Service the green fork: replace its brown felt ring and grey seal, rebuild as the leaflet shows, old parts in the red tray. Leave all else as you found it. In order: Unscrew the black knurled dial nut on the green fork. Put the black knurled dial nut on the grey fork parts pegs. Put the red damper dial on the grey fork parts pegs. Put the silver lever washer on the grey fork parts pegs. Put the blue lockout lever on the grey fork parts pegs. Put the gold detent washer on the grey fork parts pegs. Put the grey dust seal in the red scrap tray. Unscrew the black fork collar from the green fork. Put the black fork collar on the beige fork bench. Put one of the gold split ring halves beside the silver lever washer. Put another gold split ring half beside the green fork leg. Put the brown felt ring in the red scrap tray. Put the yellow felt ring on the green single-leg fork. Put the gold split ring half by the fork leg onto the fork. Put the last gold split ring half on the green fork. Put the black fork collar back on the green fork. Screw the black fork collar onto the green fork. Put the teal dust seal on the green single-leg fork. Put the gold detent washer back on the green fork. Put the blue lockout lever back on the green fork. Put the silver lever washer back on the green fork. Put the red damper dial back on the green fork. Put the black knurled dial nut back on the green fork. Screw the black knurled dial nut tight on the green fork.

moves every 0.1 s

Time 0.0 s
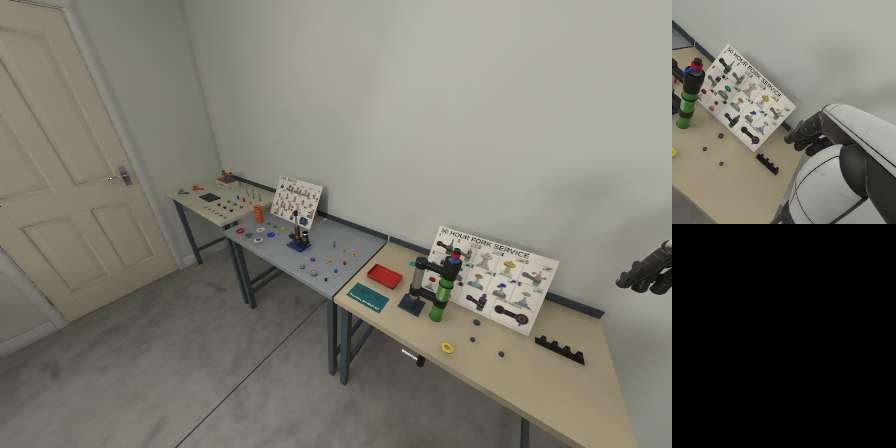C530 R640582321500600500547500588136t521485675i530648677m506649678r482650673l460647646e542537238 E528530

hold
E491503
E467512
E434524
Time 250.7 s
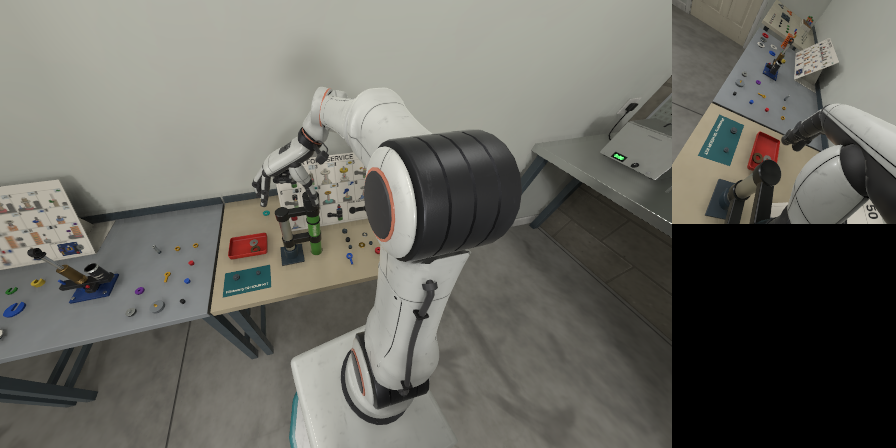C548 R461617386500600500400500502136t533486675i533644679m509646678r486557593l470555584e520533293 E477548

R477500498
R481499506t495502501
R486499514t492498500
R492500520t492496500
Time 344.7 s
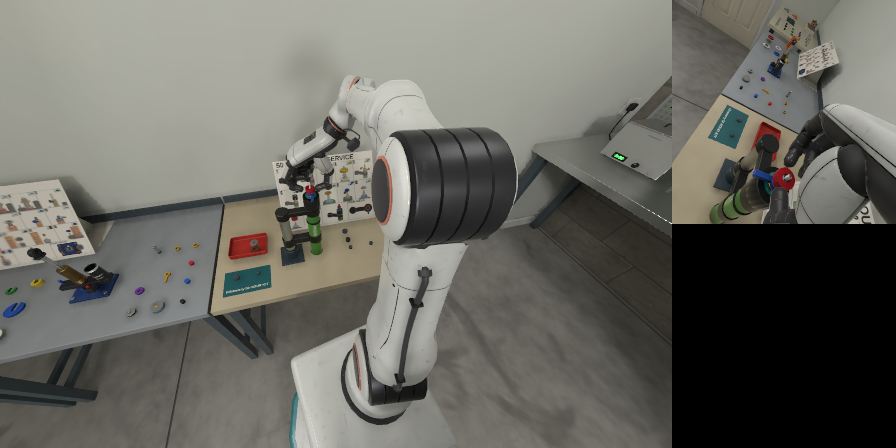C548 R478613392500600500400500497018t524539655i524594657m509562603r486558587l469556581e521534296 E477548

R501493499r500500503
R501486499r500500503l501500502
R501478499r500500503
R506475502500499500500r500500503
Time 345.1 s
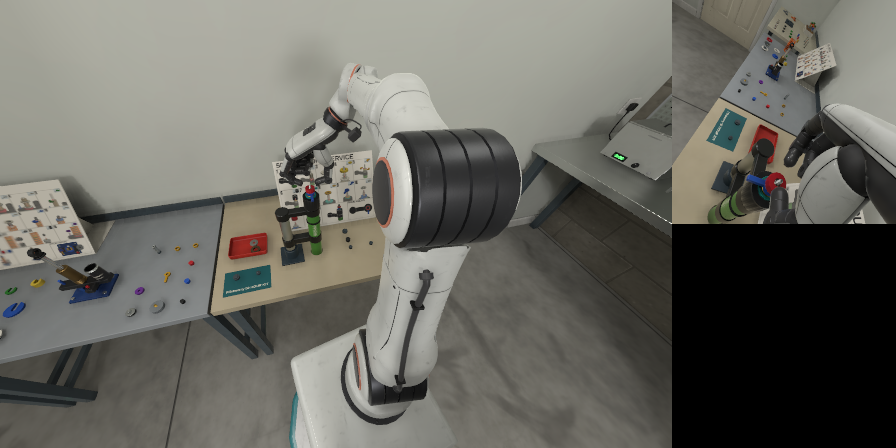C548 R479606392500600501400500497018t524539655i524594657m509562605r486558592l470555584e522534295 E477548

R516476506499498500500
R529484511499498500500r500499502
R540496515499497500500
R543511516499497500500
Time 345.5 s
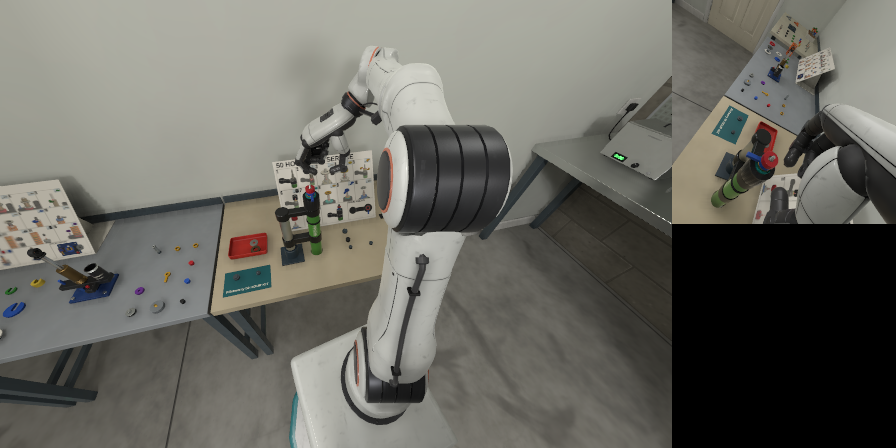C548 R492601397499600500400499493018t524539655i524594657m509562605r486557594l470555584e523535300 E477548

R540526515500497499500
R534538513500496499500
R528546510499495499500
R522550508500495499500
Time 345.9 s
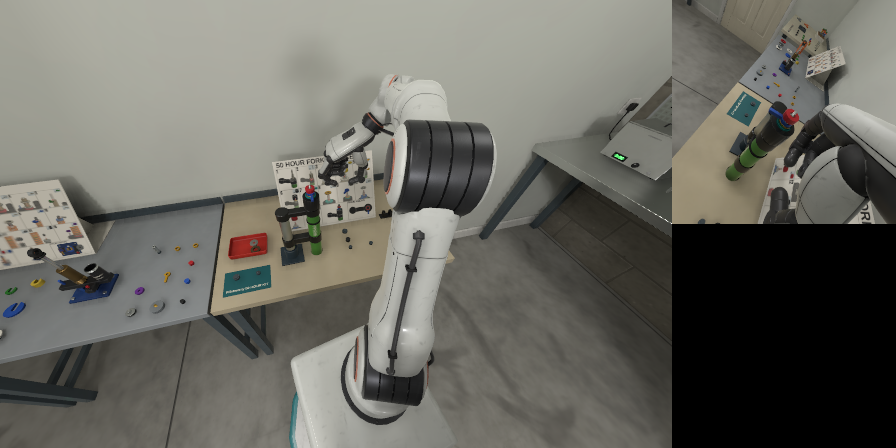C548 R506619403499600500401499487018t524539655i524594657m509562605r486557594l470555584e527538310 E477548

R518552506500495499500
R513552504500495499500
R509554503501495499500
R505554501501495500500
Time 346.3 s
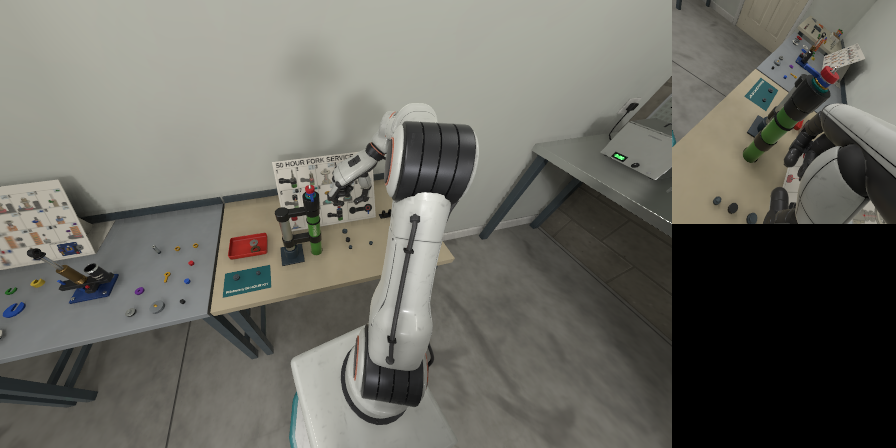C548 R511642405500600499402500479018t524539655i524594657m509562605r486557594l470555584e529543320 E477548

R502553500501496500500
R501554499501496499500
R500554499501496499500
R499553499501496500500
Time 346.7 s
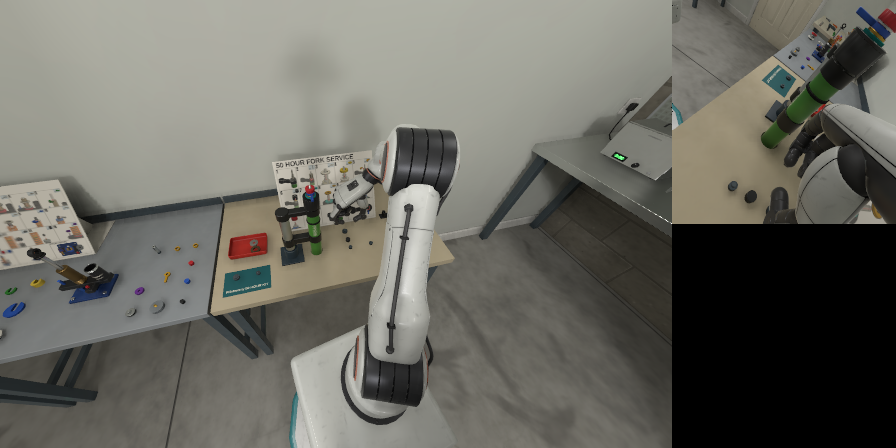C548 R511667405500600498404500473018t524539655i524594657m509562605r486557594l470555584e530549330 E477548

R500553499501496500500
R500546499
R500535499502499500500
R500520499
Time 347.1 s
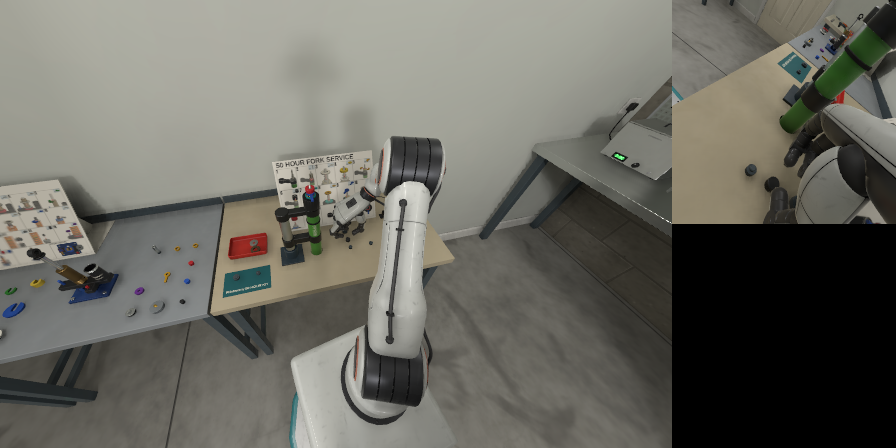C548 R511685404500600499405500470018t524539655i524594657m509562605r486557594l470555584e531557339 E477548

R500507499
hold
R500499499
hold
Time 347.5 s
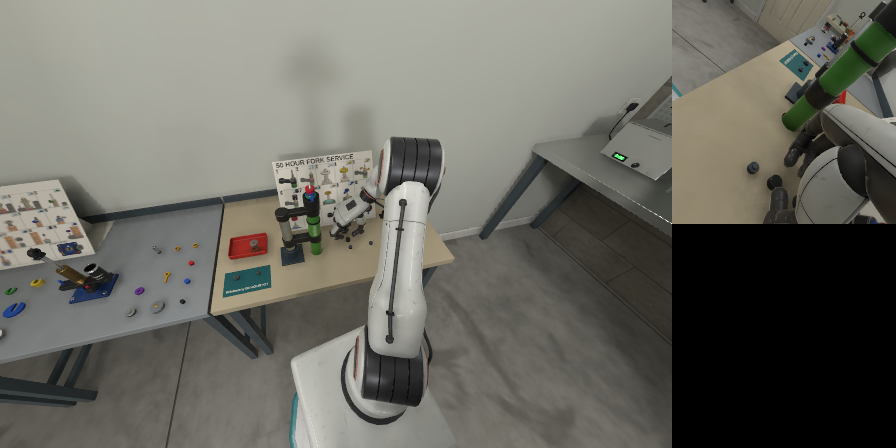C548 R511686405500600500405500470018t524539655i524594657m509562605r486557594l470555584e531558339 E477548

R500502499
R501505498
R501509498
R501509499
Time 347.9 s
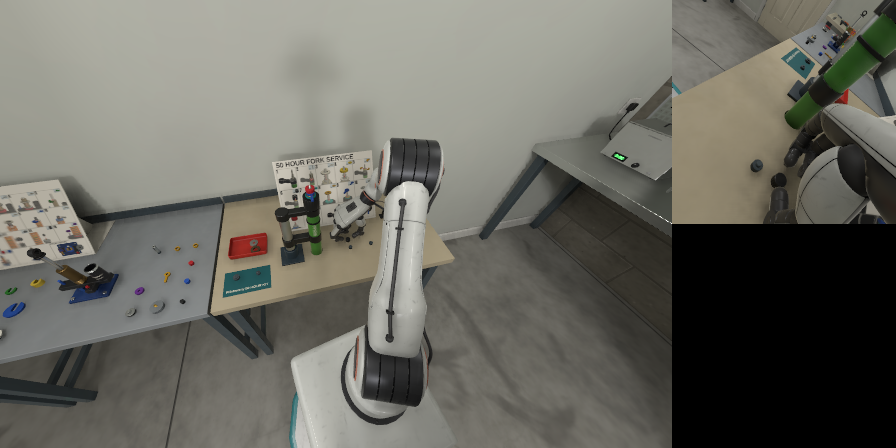C548 R511689404500600500405500470018t524539655i524594657m509562605r486557594l470555584e531558340 E477548

R500509499
R500507499
R500504499
hold
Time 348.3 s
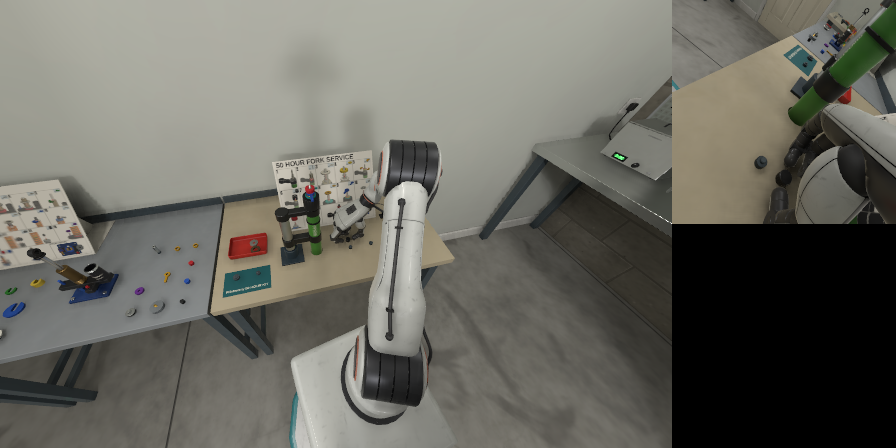C548 R511692404500600500405500470018t524539655i524594656m509562605r486557594l470555584e532560342 E477548

hold
R500500499t500505500i501495500
hold
Ri501495500
Rt500502500i500495500
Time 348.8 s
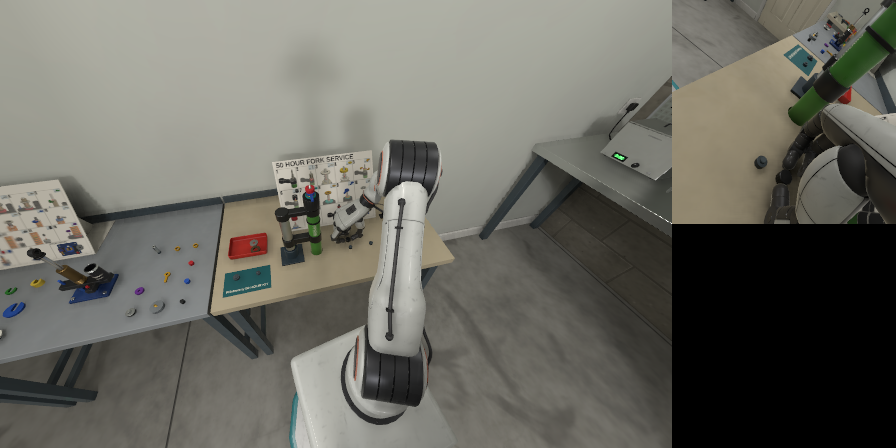C548 R511692404500600500405500470010t525544655i525589656m509562605r486557594l470555584e532560342 E477548

Ri500495500
Rt500502500i500495500
Rt500503500i501495500
Rt499500500i500499500
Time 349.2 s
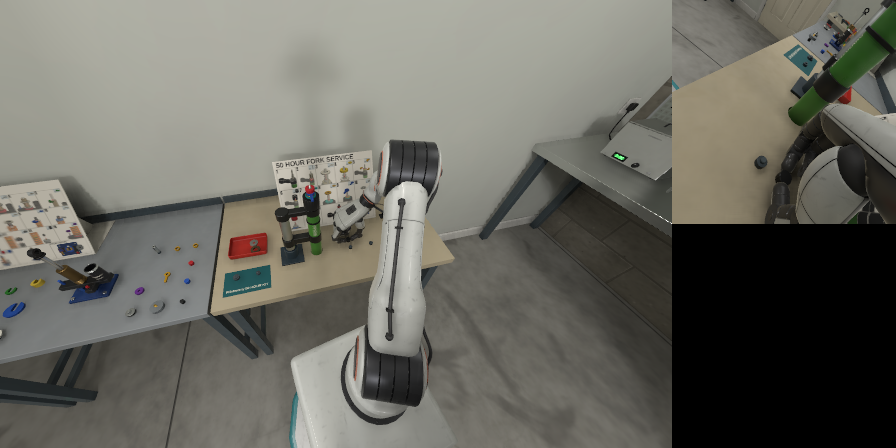C548 R511692404500600500405500470006t524545655i526583657m509562605r486557594l470555584e532560342 E477548

Rt500501499i500499499r500500499
Rt500504498i500497498m500500496r500501496l500501497
Rt501506498i501495498r500500496l501500496
Rm500500495r500500496l501501496
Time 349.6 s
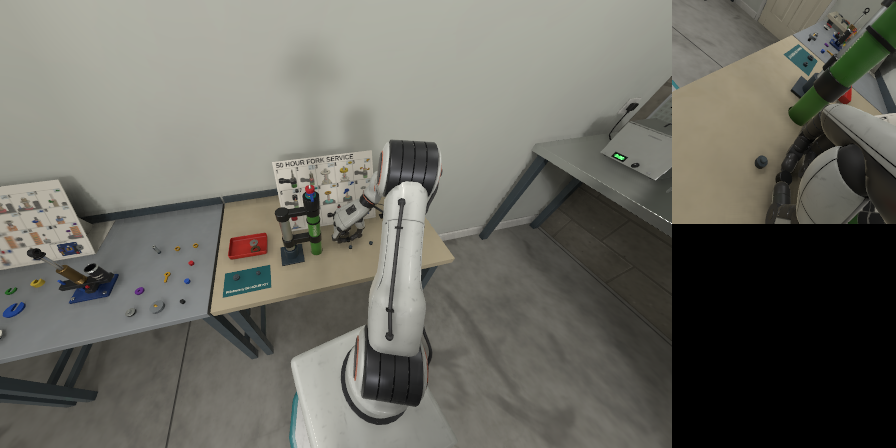C548 R511692404500600500405500470005t524546654i526583656m509562601r486557590l470556581e532560342 E477548

Rt501506498i501495498m500500495r500500496l501501496
Rm500500496r500500496
R500498499i501494498m500500496r500501496l500501497
R500493499m500500496r500501496l500501497
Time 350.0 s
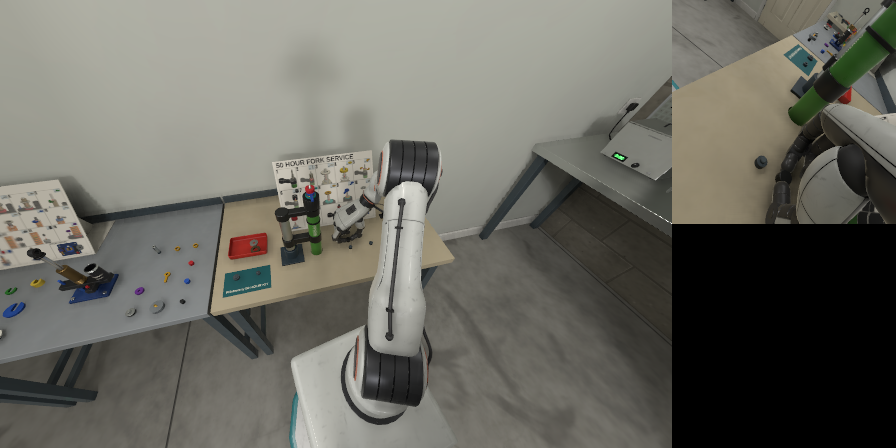C548 R511692404500600500405500470004t524547654i526583656m509562595r486558585l470558577e532560342 E477548

R500485499500499500500m500500496r500501496l500501497
R499471499m500500496r499501496l500501497
R498458498500499500500
R496449497m500502498r499502498l500501498
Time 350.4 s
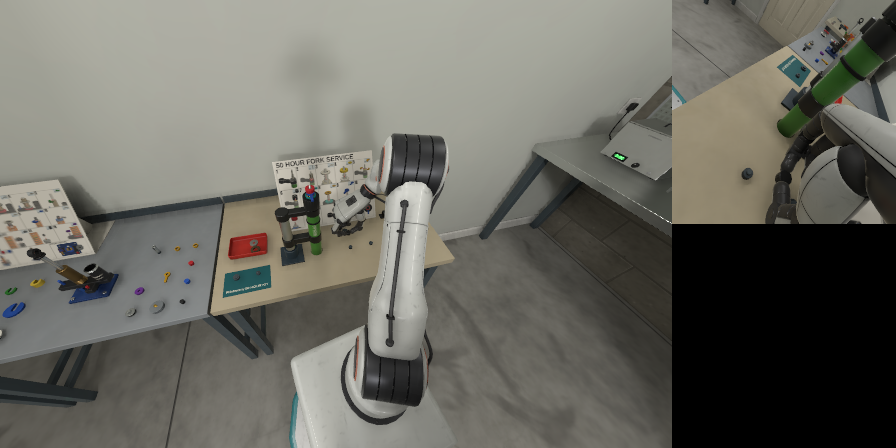C548 R511678404500600501405500469004t524547654i526582656m509562591r486559581l469559573e531555336 E477548

R495447497499499500500
R495445498499498500500
R495446498499498500500m500501499r500502499
R494446497499498500500
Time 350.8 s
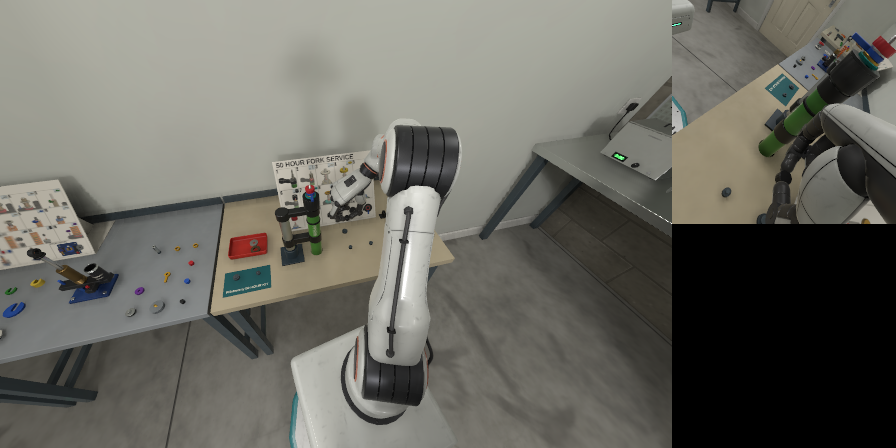C548 R509654403500600501406500466006t524547654i526582656m509564589r486561579l469559572e529547327 E477548

R494445497499498500500
R495446497499498500500
R495447498498498500500
R494446498498498500500
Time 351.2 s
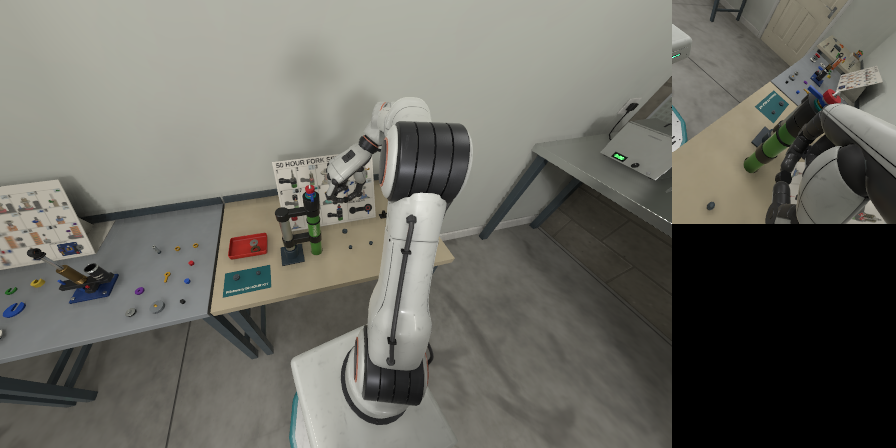C548 R506631403500600501407500464006t524547654i526582656m509564589r486561579l469559572e527543319 E477548

R494447497499498500500
R493447496499498500500
R490448495499498500500
R484456494499498500500
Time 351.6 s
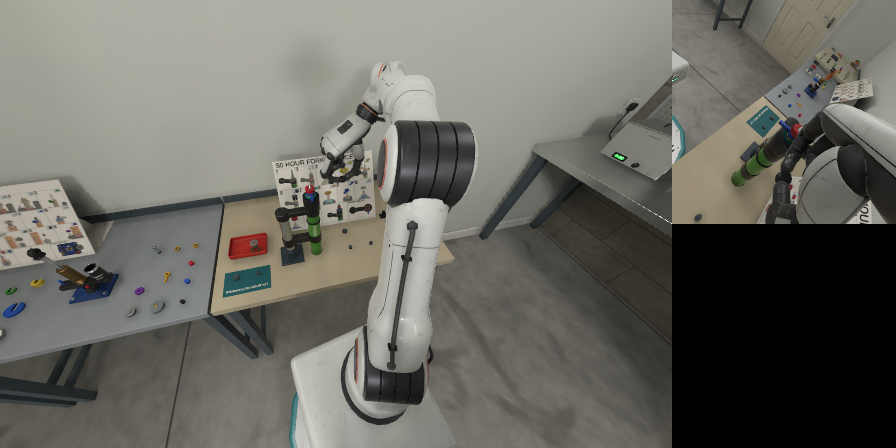C548 R502608401499600501408500461006t524547654i526582656m509564589r486561579l469559572e526540315 E477548

R477465491
R468476487499499500500
R461486484499498500500
R459499484
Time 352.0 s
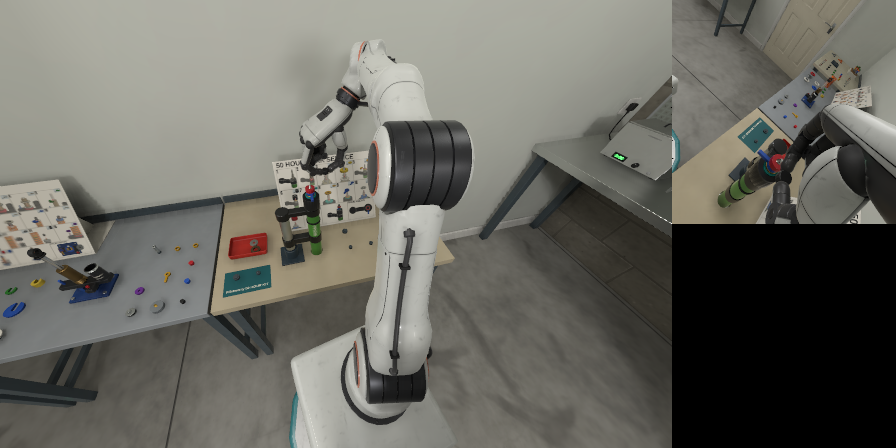C548 R488600396500600500409500459006t524547654i526582656m509564589r486561579l469559572e522539312 E477548

R460507485500499500500
R474514489
R489517494
R498511498500500502500
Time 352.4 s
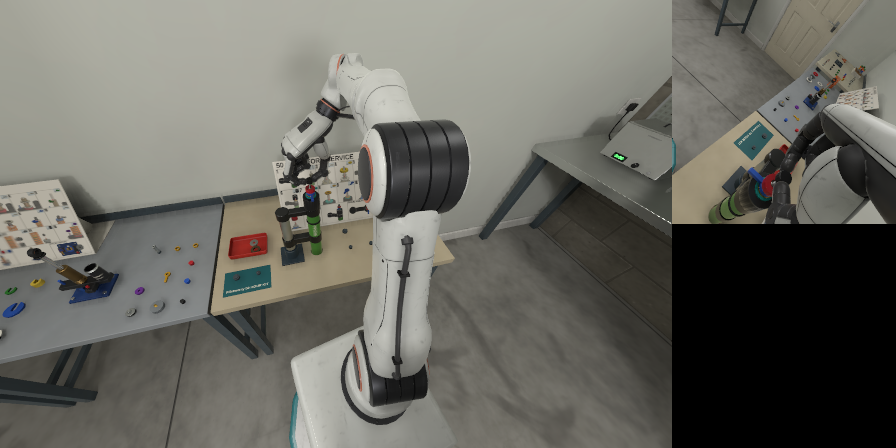C548 R478606392501600500409501458006t524547654i526582656m509564589r486561579l469559572e519538308 E477548

R501503499
hold
hold
R501500499
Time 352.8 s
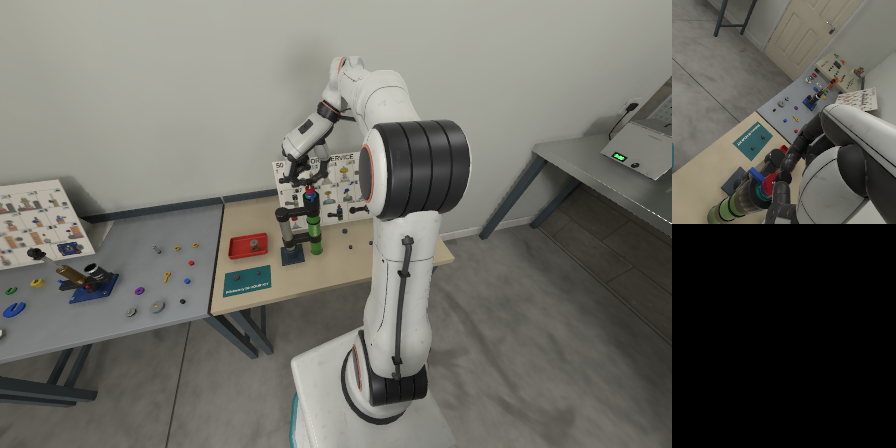C548 R478606392500600500409500458006t524547654i526582656m509564589r486561579l469559572e519538308 E477548

R501501499
R500501500
R500502500
R501502499
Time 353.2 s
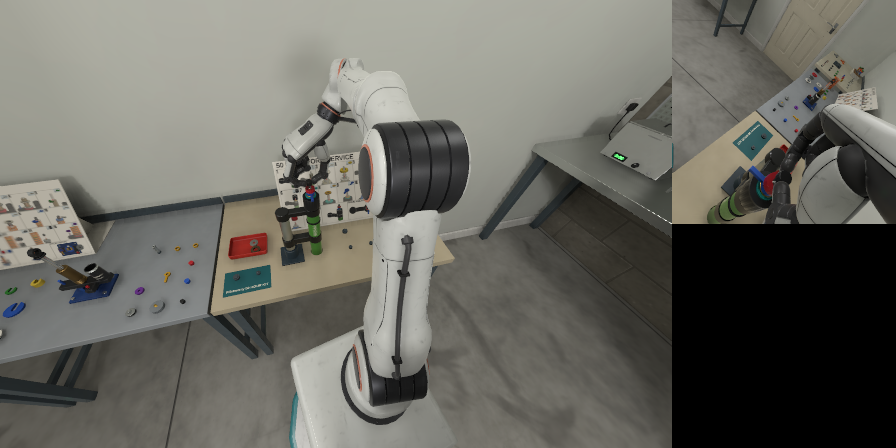C548 R478608392500600500409500458006t524547654i526582656m509564589r486561579l469559572e519538309 E477548

R501502499
R501501499
R500501499
R500501499
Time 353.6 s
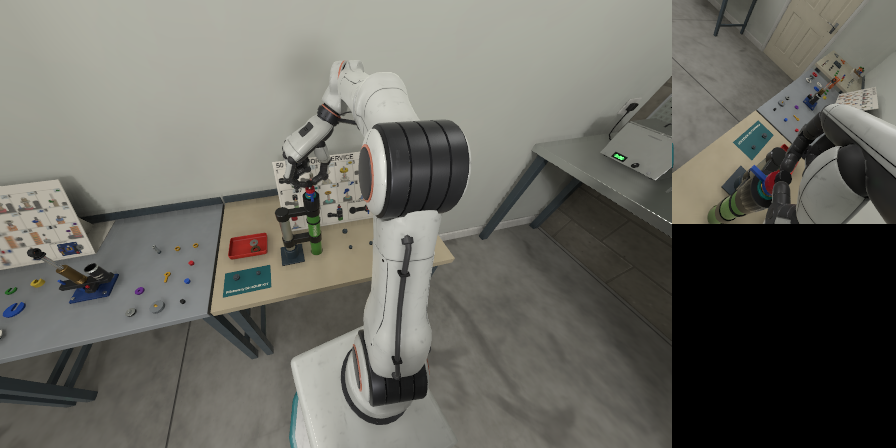C548 R478608392500600500409500458006t524547654i526582656m509564589r486561579l469559572e519538309 E477548

R501501499
hold
hold
hold
R500501499t502506498
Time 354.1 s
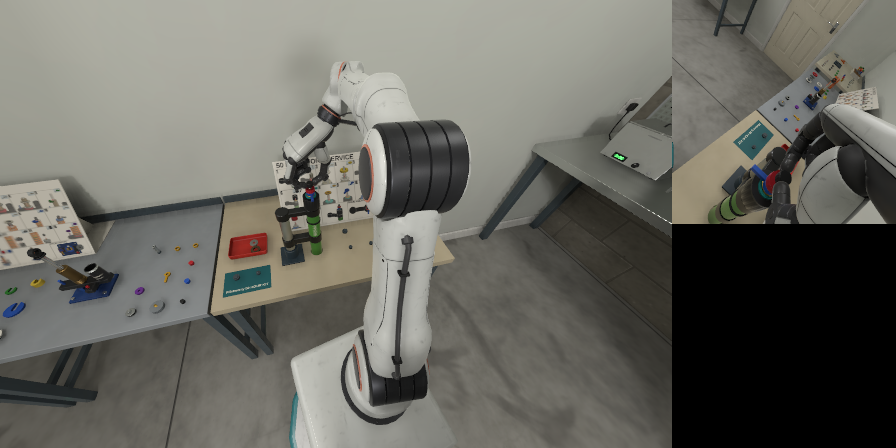C548 R478609392500600500409500458006t524547654i526582656m509564589r486561579l469559572e519538309 E477548

R500502499
hold
hold
R500500499500511500500
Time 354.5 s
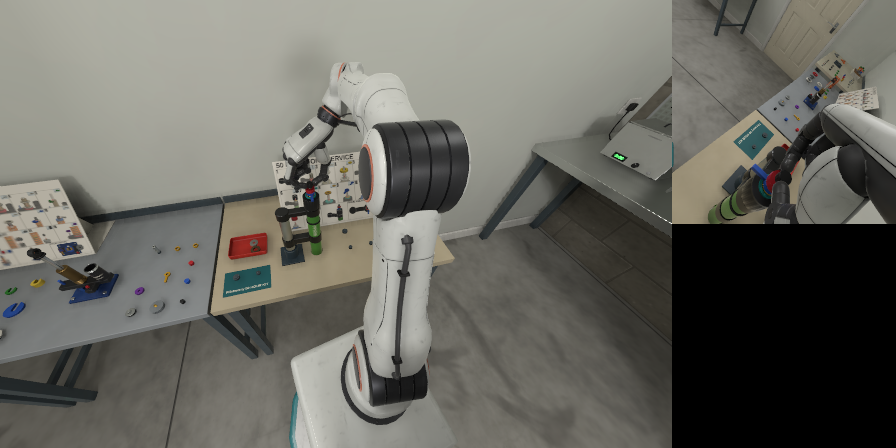C548 R478609392500600500409500458006t525546654i526582656m509564589r486561579l469559572e519538309 E477548

R501500499500522500500
R501500499501526501500
R501500500501525501500
R501499499501515500500
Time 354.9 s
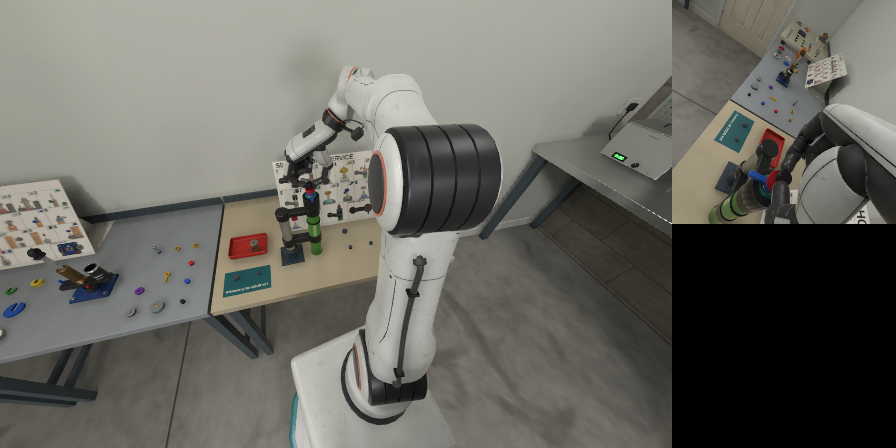C548 R478609392500600499400500491006t525546654i526582656m509564589r486561579l469559572e521535299 E477548

R500500499501506500500
hold
hold
Rt501504499i500496498
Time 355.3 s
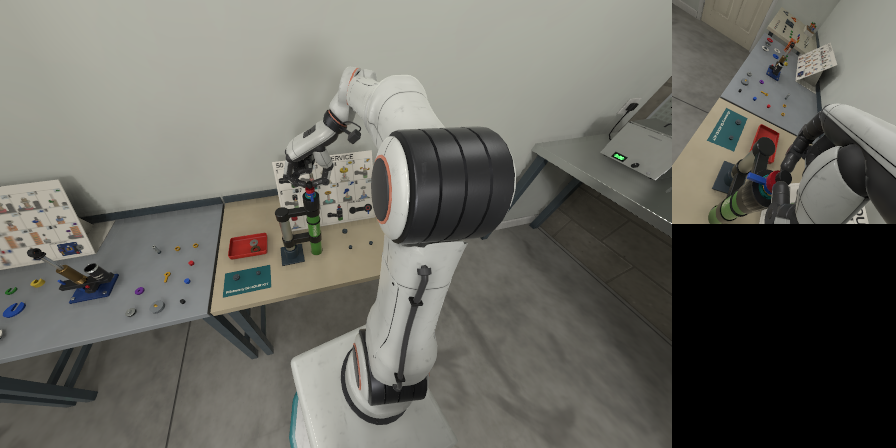C548 R478609392500600499400500497006t525546654i526582656m509564589r486561579l469559572e521534297 E477548

Rt500501500i500499500
Rt500499500i500501500
Rt500499500
Rt500499500i500502500
Rt500498500i500503500
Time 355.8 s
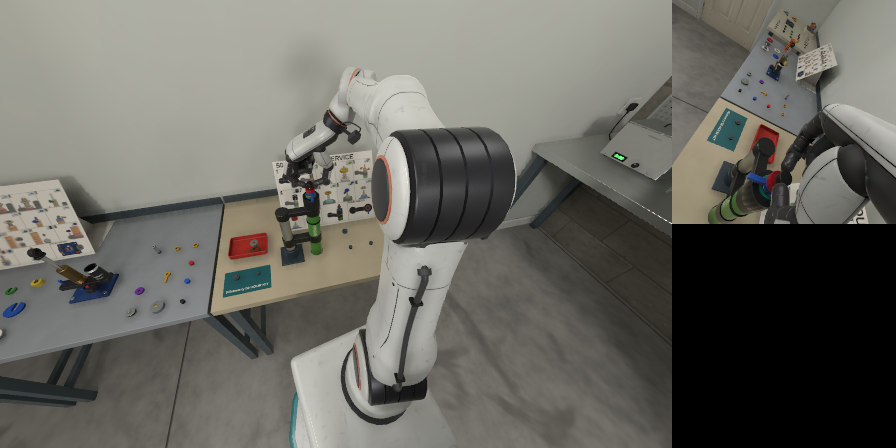C548 R478610392500600500400500497009t525544655i526584656m509564589r486561579l469559572e521534297 E477548

Rt500496500i499506500m500499502r500499502l500499502
Rt500496500m500499508
Rt500499500i499504500m500499508r500497508l501497507
Rt500502500m499500509r500498505l501499504
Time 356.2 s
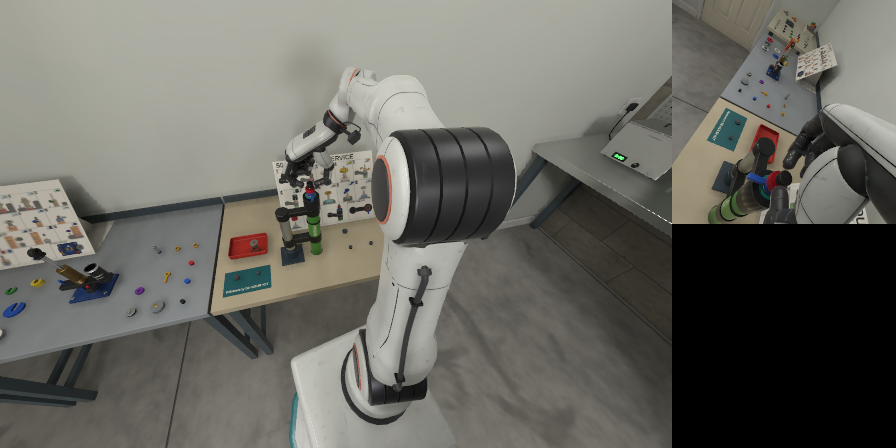C548 R478610392500600500400500497015t525541655i525590656m509563597r486558585l469557577e521534297 E477548

Rm499499507r500496506l501498507
Rm500500503r500497505l501499506
R501499499m500500503l501499505
Rm500500503r500500502
Rr500501502
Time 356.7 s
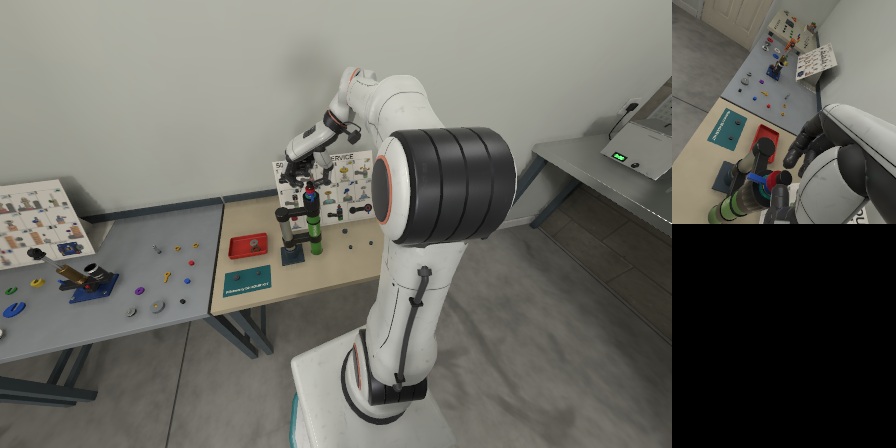C548 R478610392500600500400500497013t525543655i524591656m509562604r486555592l470555584e522534297 E477548

Rm500500502
R500498501r500501502l500500501
R500499508m500500501
R499500514r500501501
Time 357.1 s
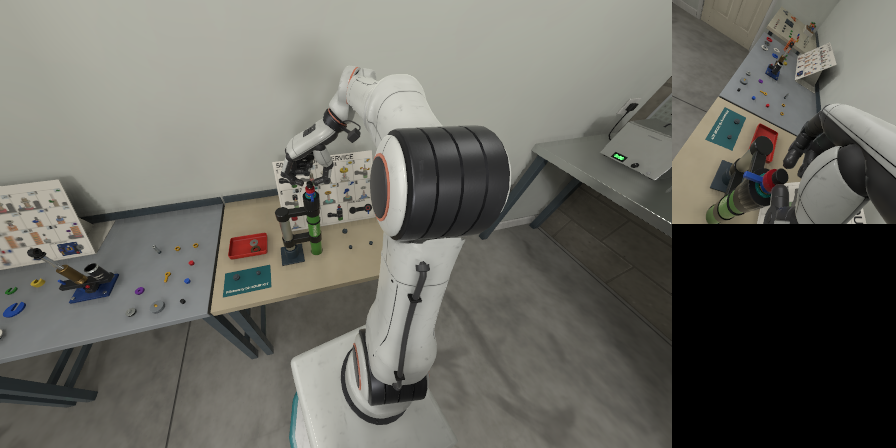C548 R478609395500600500400500497013t525543655i524591656m509562605r486557594l469555585e521534298 E477548

R491500513
R484499505
R493499491
R507499480
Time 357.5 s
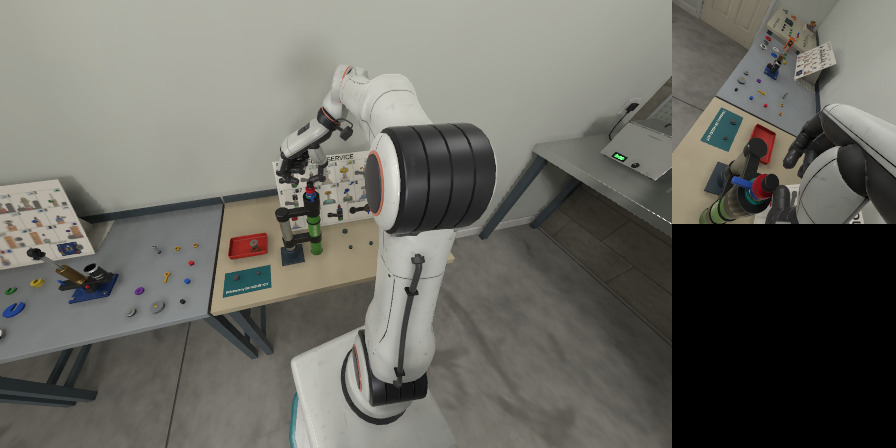C548 R475610395500600500400500496013t522542655i524591656m509562605r486557594l469555585e521535300 E477548

R504499473
R495499472
R511499482t504506499
R533499496t502506498
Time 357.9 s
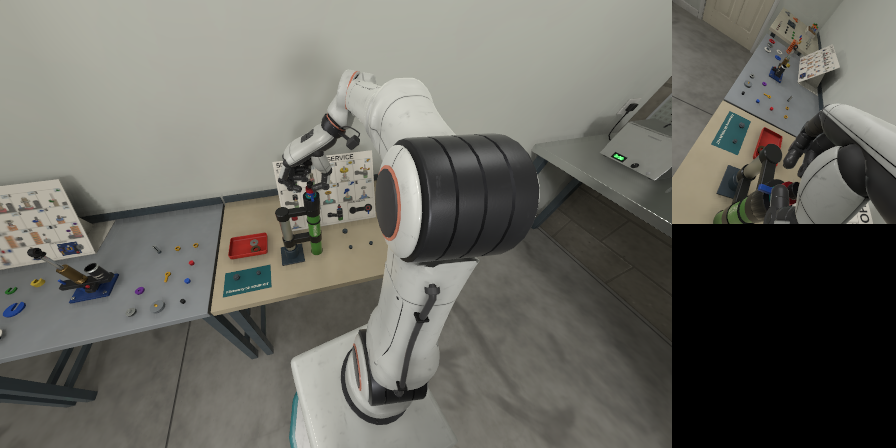C548 R480609387500600501400500497012t525543655i524591656m509562605r486557594l469556585e522533292 E477548

R523499510t500501500i500499500
R500500520t499499500
R498501525
R507500530
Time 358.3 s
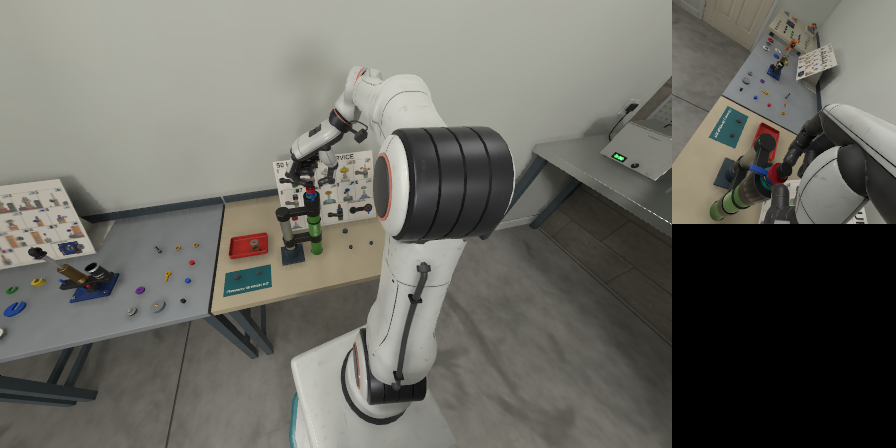C548 R482609395500600500400500496014t525543655i524594658m509562605r486557594l469556585e522534298 E477548

R490500517
R468499502i500497499
R478499487i500499500
R500499478
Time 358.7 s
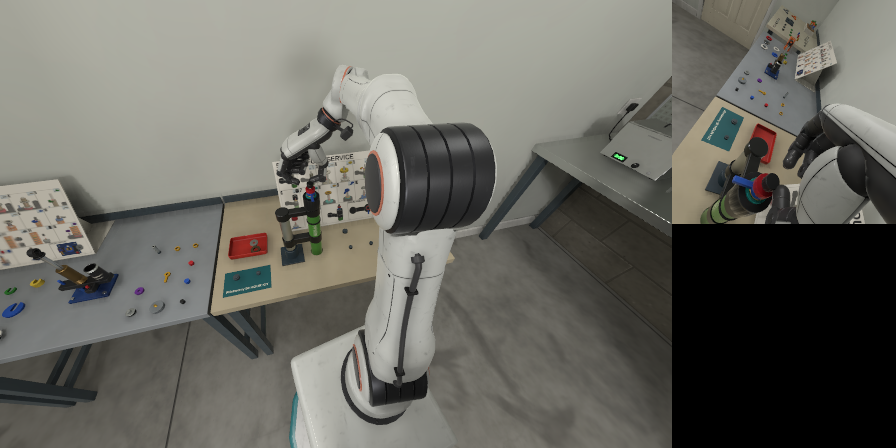C548 R475610395501600500400501496013t522542655i524591657m509562605r486557594l469556585e521535301 E477548

R503498473
R496498472
R512499482t504506499
R532499496t502506499
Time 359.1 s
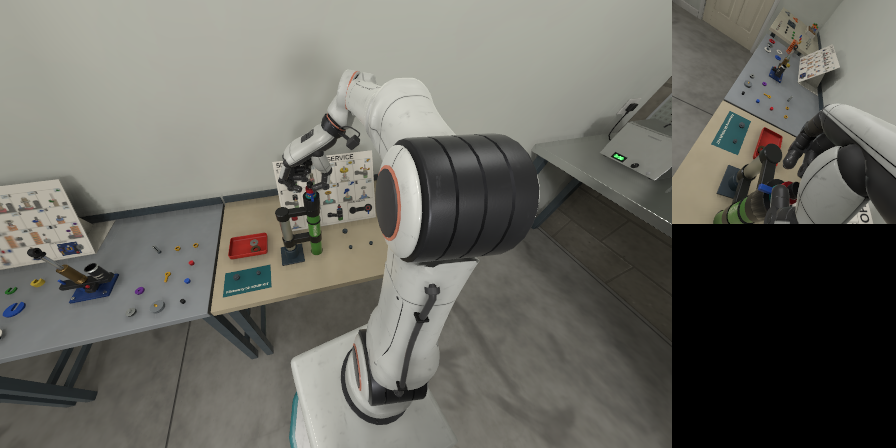C548 R480610387500600501400500497012t525543655i524591657m509562605r486557594l469556585e522533292 E477548

R523500510t500501500
R500500520
R498501525
R506499531
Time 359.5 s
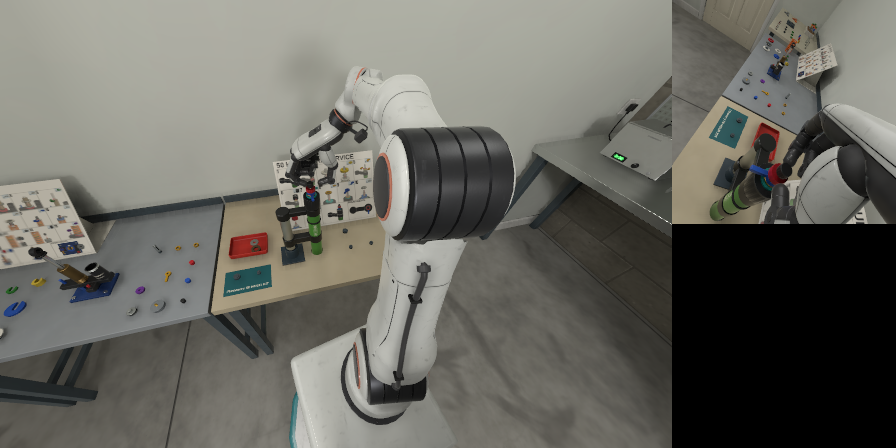C548 R482609395500600500400500496013t525543655i524594658m509562605r486557594l469556585e522534298 E477548

R490501518
R469500502
R478499487
R501498478
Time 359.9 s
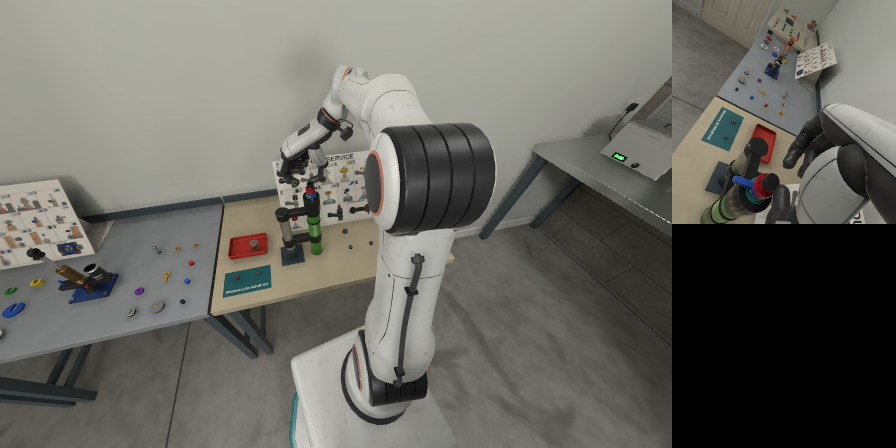C548 R475610395501600500400501496013t521542655i524591657m509562605r486557594l469556585e521535301 E477548

R503498473t501500500
R496498472t504502499
R511498482t505505498
R534499495t503505498
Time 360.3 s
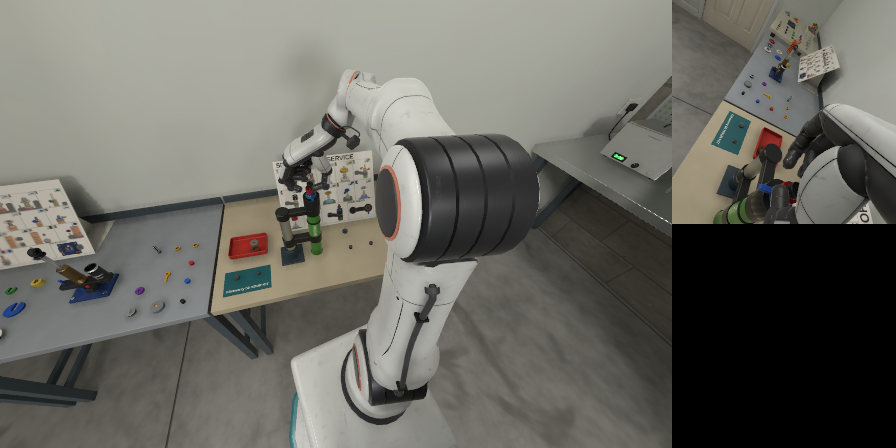C548 R480609387500600501400500497012t525543654i525591657m509562605r486557594l469556585e522533292 E477548

R530500500t500501500
R513500500
hold
hold
